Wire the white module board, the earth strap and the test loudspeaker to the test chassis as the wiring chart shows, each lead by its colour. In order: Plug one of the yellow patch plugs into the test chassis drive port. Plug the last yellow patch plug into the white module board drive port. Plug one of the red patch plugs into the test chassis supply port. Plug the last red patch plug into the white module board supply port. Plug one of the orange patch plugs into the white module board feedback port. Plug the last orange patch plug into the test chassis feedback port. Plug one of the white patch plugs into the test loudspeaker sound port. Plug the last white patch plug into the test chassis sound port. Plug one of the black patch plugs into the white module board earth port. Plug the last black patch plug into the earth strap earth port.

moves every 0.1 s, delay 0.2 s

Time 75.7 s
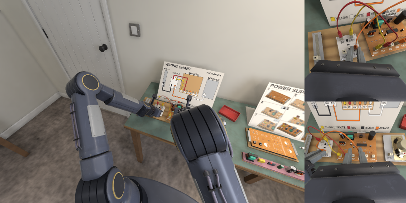C546 R548659373518571568597499474020e522561280 L513675390545570555577500436011e438577334

hold
L499498499500500500500
hold
R502499498500501501505 L500499498
R508492494499503504500 L496493493
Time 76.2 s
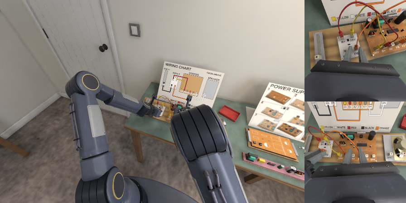C546 R548659373518571568597499474020e523561280 L512675390545571555578500437020e439576334

R516486489497505507511 L492484487
R525483482496506511500 L489475483
R532485477496506514510 L488469483
R536490476496506516500 L491463486500502500500
R537494477496506517500 L493457488501504500500
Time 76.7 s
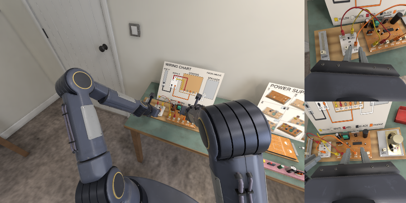C546 R556653368514576563594510467035e535554278 L508667385545571555578500437020e436570328

R538496477497506518500 L493453488506503498500
R537497476498506518500 L493452486511502496510
R536497476498506517500 L488459482513502495500
R536497477498506516500 L485466478512503495520
R533497480498507514500 L484477475508504496500e472498467
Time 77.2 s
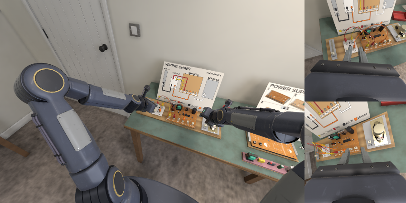C546 R576651356496581558582537455035e576547267 L503644378550563560575505434020e430554309

R530498483498507512500 L485487474503505498500e481496468
R528498485497506510500 L486492473500506500518
R529498484497506510500 L485496472496507502500
R529497483497507510500 L484498471492509504500
R532497481495508511500 L486499474490510505500
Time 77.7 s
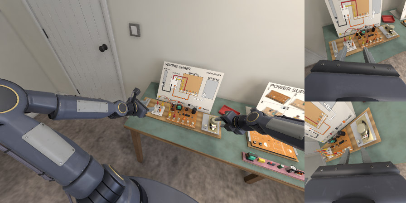C546 R593649346484581556565551444035e598551254 L495635364557556560569508428051e417552291

R536498477493509511500 L488500479489510506500
R540499475492510511500 L491500485491508506500
R539500475491510510500 L496499493
R540500474490511510500
R538500474489510509500
